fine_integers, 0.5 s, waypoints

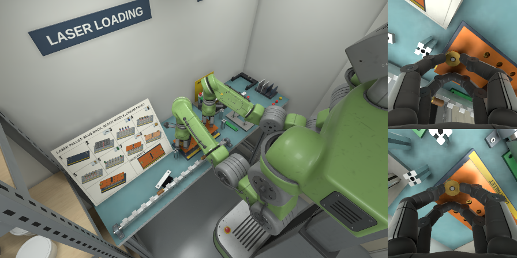R 540 -1 51, 0 0 -100, -77 64 0, 18, tips 17 -17 145, 18 18 145, -18 3 145, -18 -6 145. L 505 181 53, 0 0 -100, 57 -82 0, 19, tips 20 17 145, 18 -17 146, -18 -4 145, -18 5 145. Base. Camera 46 508 874, 48 -40 -78, -64 -77 0
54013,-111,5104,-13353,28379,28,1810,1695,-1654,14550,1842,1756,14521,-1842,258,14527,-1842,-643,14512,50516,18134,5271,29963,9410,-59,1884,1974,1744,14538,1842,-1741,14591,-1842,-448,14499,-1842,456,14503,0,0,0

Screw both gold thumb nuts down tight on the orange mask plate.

54280,-416,5126,-9695,29847,22,333,1893,1455,12842,1642,-2547,11719,-1842,-3815,11136,-1842,3455,11310,50483,18157,5382,30056,9327,-83,377,1876,-1390,12772,2142,2763,11590,-1842,3568,11190,-1842,-3559,11195,-29,7,1
